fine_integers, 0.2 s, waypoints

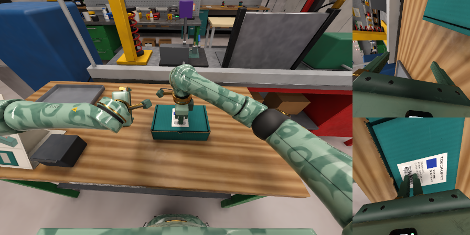R 495 -20 93, 1 0 -100, 100 -3 1, 10. L 513 193 169, 81 15 -57, -58 1 -82, 110. Base. Head 0 48. Camera 149 0 501, 66 0 -75, 0 -100 0
49533,-2021,9277,22484,21898,123,1000,51349,19324,16856,-16611,15446,-7073,10982,0,0,0,8,8432

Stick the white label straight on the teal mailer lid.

49480,-2014,8753,22503,21925,73,1000,51367,19331,16819,-16615,15440,-7073,10982,7,6,0,-1,8433
